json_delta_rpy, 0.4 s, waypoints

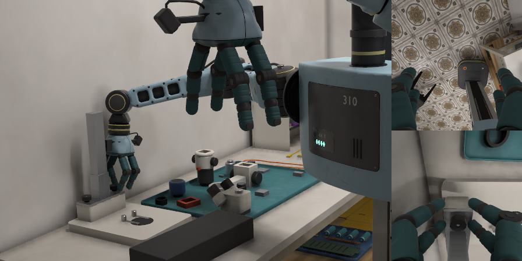R 318 -674 84, 13 7 -99, -46 89 0, 32, tips 18 -24 131, 19 24 131, -19 25 131, -19 -25 131. L 495 237 430, 0 0 -100, 0 -100 0, 112, tips 19 66 131, 19 -66 131, -19 -66 131, -19 66 131. Base. Camera 886 901 567, -45 -87 -20, -88 47 -5

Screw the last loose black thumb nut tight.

{"right": {"position": {"x": -4.1, "y": 0.5, "z": 1.0}, "rotation": {"roll": -0.1, "pitch": 0.0, "yaw": -0.2}, "grip": 0.14, "thumb": {"thumb_x": 0.0, "thumb_y": 10.0, "thumb_z": 0.0}, "index": {"index_x": 0.0, "index_y": -6.0, "index_z": 0.0}, "middle": {"middle_x": 0.0, "middle_y": -11.0, "middle_z": 0.0}, "ring": {"ring_x": 0.0, "ring_y": 10.0, "ring_z": 0.0}}, "left": {"position": {"x": -0.3, "y": 0.3, "z": 0.6}, "rotation": {"roll": -0.1, "pitch": -0.1, "yaw": 0.0}}}
